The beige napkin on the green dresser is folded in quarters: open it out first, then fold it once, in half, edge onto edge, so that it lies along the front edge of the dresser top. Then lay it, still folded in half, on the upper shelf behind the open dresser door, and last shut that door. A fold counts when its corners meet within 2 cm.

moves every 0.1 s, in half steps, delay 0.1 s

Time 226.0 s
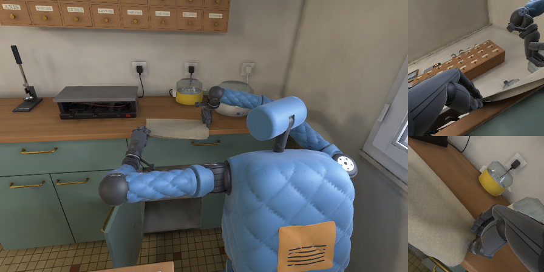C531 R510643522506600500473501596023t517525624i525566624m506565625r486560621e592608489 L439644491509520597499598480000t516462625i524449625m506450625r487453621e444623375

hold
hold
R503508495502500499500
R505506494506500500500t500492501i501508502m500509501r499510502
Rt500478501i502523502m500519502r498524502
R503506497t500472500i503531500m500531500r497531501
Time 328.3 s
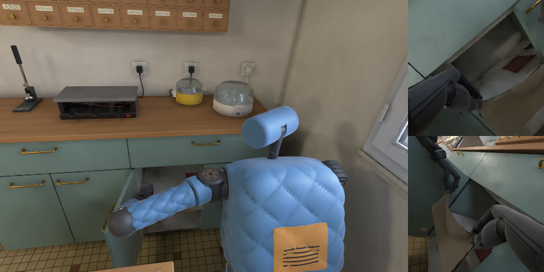C531 R507736489459588524424452544000t516539624i524551625m506549626r487548621e621727463 L439736479500591542500542409000t516462625i524449625m506450625r487453621e445657374

R500520506e508492520 L500518515498498501500
R501512504e505496515 L500512508
R501512504501498502500e504496513 L500512508
R501514504e504496511 L503512510
R501514504e502498506 L505510511499500498500e486498528
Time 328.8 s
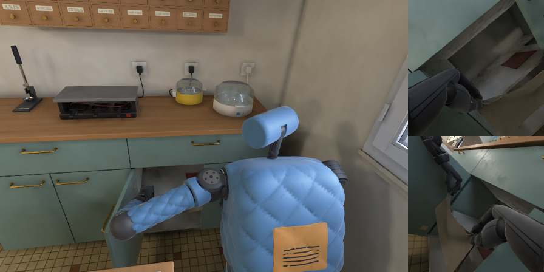C531 R507743491457587524424451542000t516539624i524551625m506549626r487548621e624726468 L439743483500591540501540409000t516462625i524449625m506450625r487453621e444666377

R500516506e501500502 L501512510497498499500e474476544
R499528511501500502500e501502497 L496526522496496501500e457456585
R498540515504500505500 L494542535497496503500e450454622
R498544520504502507500 L496546547499496503500
R496536520505502509500 L496538554503496501500
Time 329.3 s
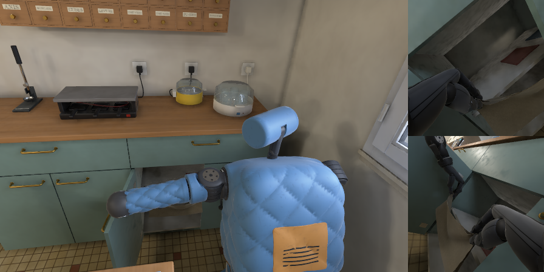C531 R506751494455586525425448542000t516539624i524551625m506549626r487548621e624726468 L439751490499592538503538408000t516462625i524449625m506450625r487453621e437660394

R493528519505504511500e490506480 L498530559504496501500e489506612
R493524519507508510500e488504481 L498526561506496500500e498520595
R491522519507508510500e483504478 L499524563506496500500e504530580
R491520519508508512500e479504473 L498522566507496502500e509536570
R493522519505506511500e476502472 L499522563507496502500e513542561
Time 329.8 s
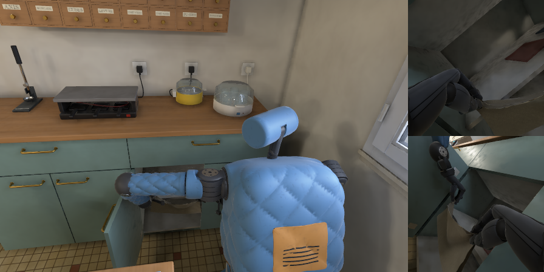C531 R504759501449579532433439542000t516539624i524551625m506549626r487548621e622728462 L438760507498590543506543410000t516462625i524449625m506450625r487453621e434662421

R491518519505506511500e473500475 L499522563509494501500e517546553
R490516520e472496490 L499516565509492501500e519546548
R485512519503502503500e473490506 L500512567507492502500
R486506521e473486521 L502506566507492502500
R486506521e475484529 L504504568507490502500
